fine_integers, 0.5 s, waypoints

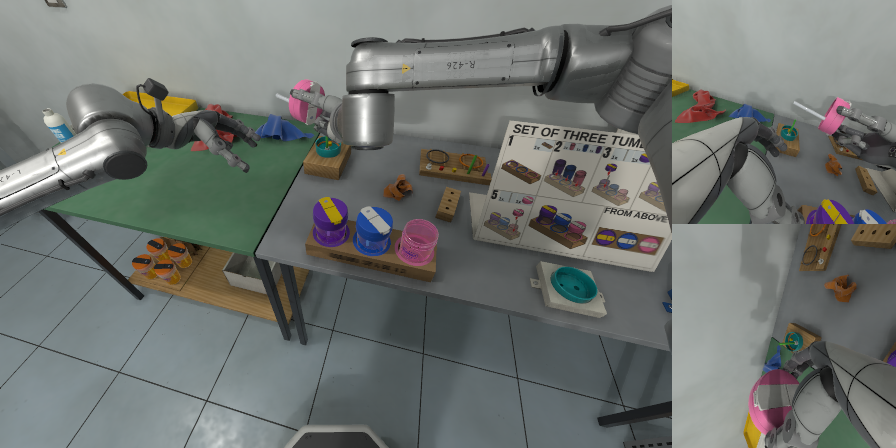R 729 55 317, 65 76 3, 50 -40 -77, 76, tips 11 5 134, 26 97 135, 7 97 135, -11 47 60. L 639 180 262, -2 -77 -63, -99 -6 10, 85, tips 10 0 134, 26 -102 136, 7 -102 136, -11 -43 71. Base. Camera 135 1 606, 66 0 -75, 0 -100 0
72928,5538,31665,-16547,111,-10954,7556,1122,543,13365,2598,9740,13530,711,9699,13542,-1069,4671,6021,63932,18026,26216,17584,-15869,7309,8521,1032,-22,13415,2567,-10173,13551,697,-10153,13553,-1057,-4321,7125,0,0,0

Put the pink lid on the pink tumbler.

72914,5550,31675,-16547,113,-10952,6102,1217,3024,13179,2438,8338,13530,700,8457,13438,-1068,4610,6032,62397,17896,26520,18592,-17780,6811,8505,1014,-35,13415,2565,-10191,13549,693,-10220,13550,-1055,-4328,7103,-2,-5,-1
